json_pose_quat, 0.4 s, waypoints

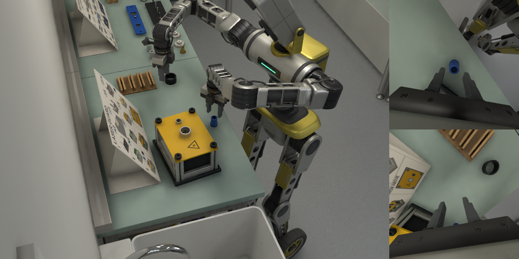R 320 -380 172, 0 0 -100, -85 -53 0, 40. L 230 -157 75, 0 0 -100, -30 95 0, 43. Base. Camera 1179 963 1475, -42 -56 -72, -80 61 0
{"right": {"position": [0.320, -0.380, 0.172], "rotation": [0.002, -0.876, 0.483, 0.001], "gripper": 0.040}, "left": {"position": [0.230, -0.157, 0.075], "rotation": [0.002, -0.150, 0.989, -0.001], "gripper": 0.043}, "base": [0.000, 0.000, 0.000]}

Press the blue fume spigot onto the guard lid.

{"left": {"position": [0.230, -0.157, 0.033], "rotation": [0.002, -0.146, 0.989, -0.001]}}
